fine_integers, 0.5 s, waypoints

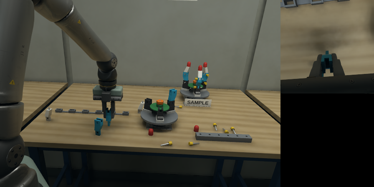R 441 146 65, 0 -1 -100, 70 -72 1, 20. Base. Camera 19 -498 465, 63 68 -37, 74 -67 3
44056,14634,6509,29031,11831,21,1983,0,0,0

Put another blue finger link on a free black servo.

54179,11925,15873,23200,19834,1008,0,1,-2,-1
